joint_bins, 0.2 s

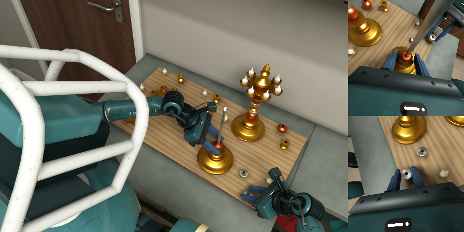R joints 12 59 -24 104 -83 62 -62, 419 -242 42, 18 68 -71, 97 -25 0, 29. L joints 52 17 -62 91 -116 59 -16, 490 -92 98, 19 -69 -70, -96 -26 0, 45. Torso joints 414. Base. Camera -52 -268 927, 53 33 -78, 53 -85 0

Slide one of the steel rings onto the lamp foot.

138 136 132 141 132 135 147 40 128 128 128 129 128 128 129 106 128 128 128 128
